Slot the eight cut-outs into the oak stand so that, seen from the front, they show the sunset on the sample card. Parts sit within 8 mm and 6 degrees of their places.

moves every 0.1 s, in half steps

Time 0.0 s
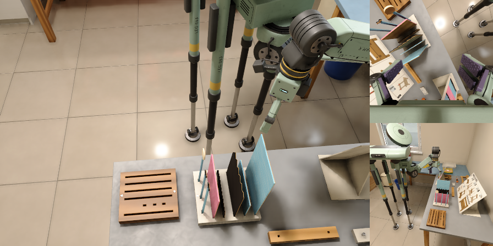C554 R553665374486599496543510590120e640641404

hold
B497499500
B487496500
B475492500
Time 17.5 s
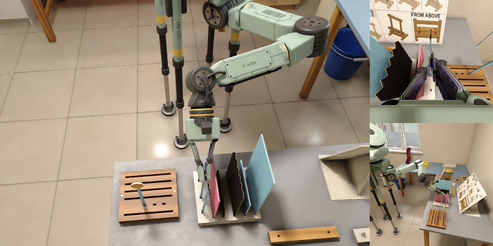C554 R511692345503562421400495492003e589654435

hold
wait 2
R502490499
R502478499
R504458500
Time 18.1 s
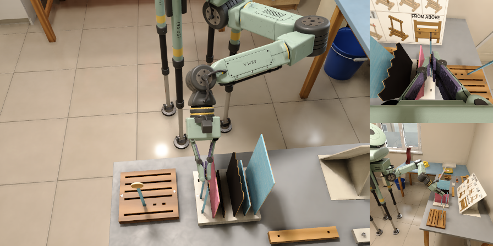C554 R511689345503562421400495492003e589653435

R503448501500502500500
R494452500500514500500
R485466500500528500500
R478480500498536501500
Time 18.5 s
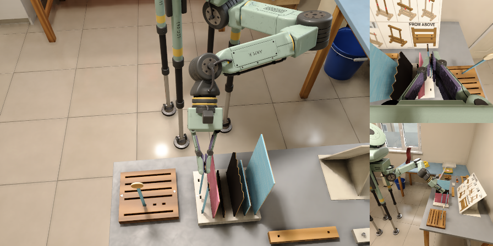C554 R510680345496562421400495502003e591650437

R473486503498540501500
R468490502498542501500e518516512
R468494500500540500500
R467500499500540500500
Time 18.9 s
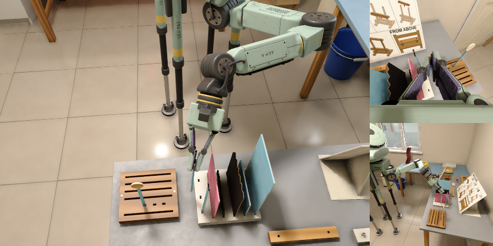C554 R504678346476561425404495527003e595654440

R466502497498540501500
R466504497498540501500
R467506494498540501500
R467508494501540502500
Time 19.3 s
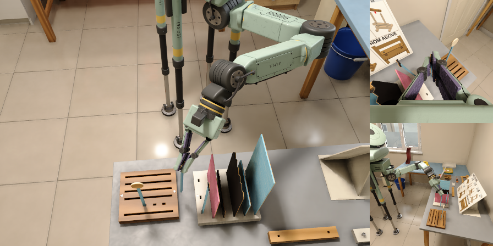C554 R497679345453561436417496556003e595660438

R466506492501542502500
R468506490498540501500
R469506487498540501500
R467508488500540500500
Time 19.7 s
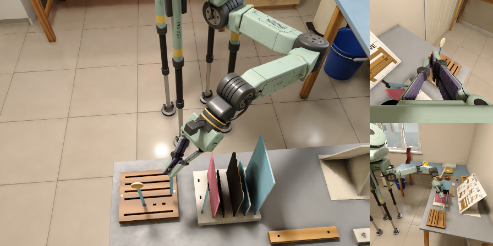C554 R490680343436560452437495578003e591669433

R466508486500540500500
R468508485498540501500
R470508486498540501500
R472512486498540501500
